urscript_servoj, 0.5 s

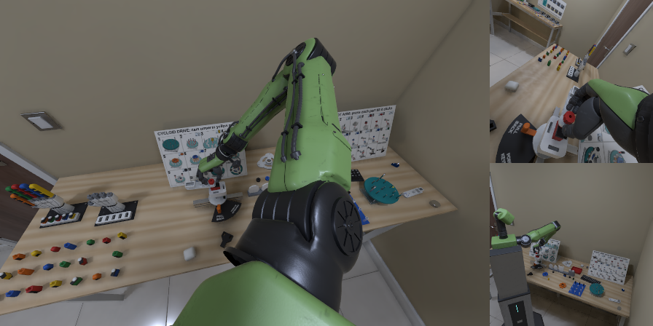R joints -49 112 115 2 86, 407 -313 195, -2 8 -100, 80 60 3, 31, tips 15 24 124, 24 69 126, 6 70 125, -10 40 65. Torso joints 806. Base. Head -58 50. Camera 90 -67 757, 34 -54 -77, -85 -53 0
servoj([-0.8473, 1.9480, 1.9989, 0.0406, 1.4929])
rq_move(173)
set_thumb([0.015, 0.024, 0.124])
set_index([0.024, 0.069, 0.126])
set_middle([0.006, 0.070, 0.125])
set_ring([-0.010, 0.040, 0.065])
set_torso([0.806])
set_base([0.000, 0.000, 0.0000])
set_head([-1.0108, 0.8728])

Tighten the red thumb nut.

servoj([-0.9003, 2.1260, 1.9456, 0.2141, 1.1074])
set_thumb([0.014, 0.024, 0.124])
set_middle([0.006, 0.071, 0.125])
set_ring([-0.010, 0.040, 0.066])
set_base([0.000, 0.000, -0.0004])
